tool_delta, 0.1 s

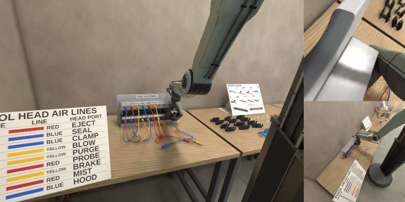R 152 447 904, -51 86 -4, 84 50 20, 0, tips 21 44 128, 25 68 130, 8 54 76, -13 51 68. Base. Camera 491, 2 32 95, 100 -6 0

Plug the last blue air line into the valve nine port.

R508497500500500499500t503518490i504481488m500499501r500500501
